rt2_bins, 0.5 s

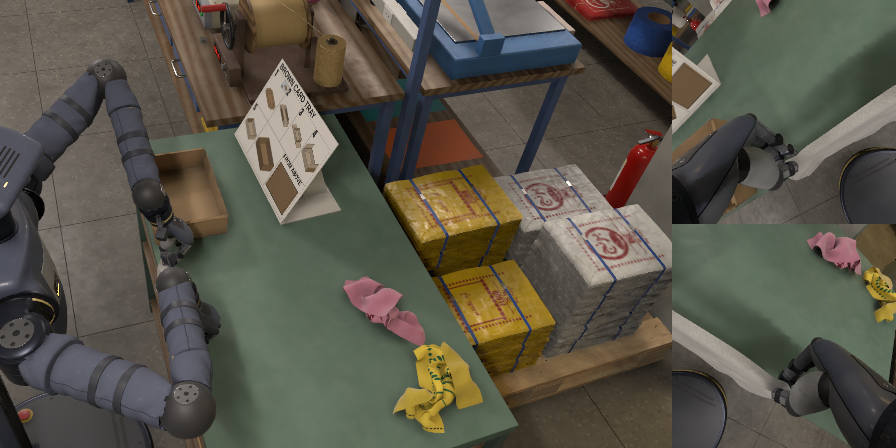R 383 -126 932, -35 0 -94, 94 1 -35, 0, tips 16 36 124, 18 49 125, 6 47 124, -10 43 56, -22 42 51. L 384 114 932, -34 0 -94, -94 1 34, 0, tips 20 -37 124, 27 -51 126, 6 -43 124, -10 -43 56, -22 -42 51. Base. Camera 226 -1037 2270, 33 62 -72, 93 -36 11

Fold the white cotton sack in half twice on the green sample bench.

0 200 128 100 128 80 128 255 128 128 128 128 128 128 128 128 128 128 128 128 128 128 128 200 128 100 127 80 127 255 128 128 128 128 128 128 128 128 128 128 128 128 128 128 128 128 128 128
